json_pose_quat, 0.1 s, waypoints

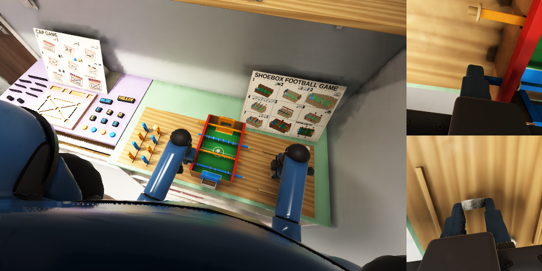R 419 -228 70, 1 -1 -100, 100 9 1, 29. L 362 180 70, 0 0 -100, -2 -100 0, 0. Base. Camera 93 18 876, 46 13 -88, 28 -96 0
{"right": {"position": [0.419, -0.228, 0.070], "rotation": [0.008, 0.673, 0.739, -0.001], "gripper": 0.029}, "left": {"position": [0.362, 0.180, 0.070], "rotation": [0.001, -1.000, 0.009, 0.001], "gripper": 0.000}, "base": [0.000, 0.000, 0.000]}

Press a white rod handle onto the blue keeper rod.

{"right": {"position": [0.368, -0.166, 0.080], "rotation": [-0.137, 0.691, 0.696, 0.138], "gripper": 0.000}, "left": {"position": [0.362, 0.180, 0.071], "rotation": [0.000, -1.000, 0.008, 0.002]}, "base": [0.000, 0.001, 0.000]}
